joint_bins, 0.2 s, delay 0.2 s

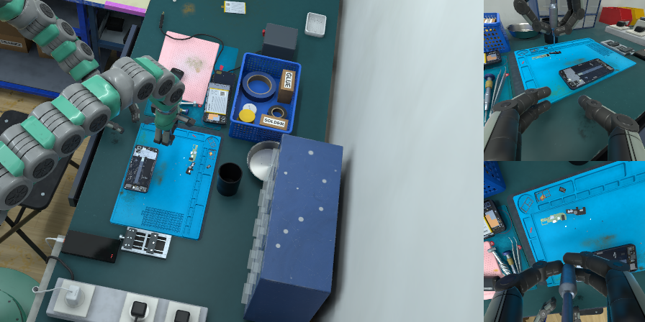R joints -33 22 1 8 -3 26 159, 717 179 96, 9 2 -100, -62 -78 -7, 1, tips 0 -9 130, 12 6 131, -12 11 131. L joints 17 15 30 26 21 14 -43, 611 279 51, 47 -72 -52, -84 -54 0, 40, tips 0 29 145, 12 -28 146, -12 -28 147. Camera 455 -762 1531, 26 48 -84, 95 -29 13

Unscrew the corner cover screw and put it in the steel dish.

128 129 128 129 130 126 128 0 128 128 128 128 128 128 128 128 128 128 128 128 128 128 128 128 81 128 128 128 128 128 128 128 128 128
